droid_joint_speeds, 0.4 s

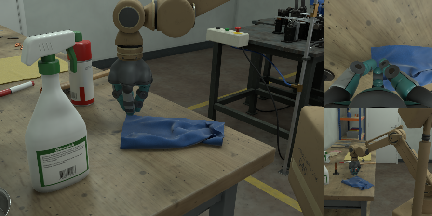R joints -8 42 117 0 90 -143, 666 94 947, 0 0 -100, -88 48 0, 8, tips 0 -15 119, 12 7 121, -12 7 121. Torso joints 48. Camera 529 867 1273, 7 -92 -39, -100 -9 2

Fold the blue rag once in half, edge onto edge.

[-0.17, -0.06, -0.07, 0.00, 0.00, 0.63, 0.66, 0.000, -0.026, -0.003, 0.028, 0.016, -0.007, -0.028, 0.015, -0.005, 0.000]
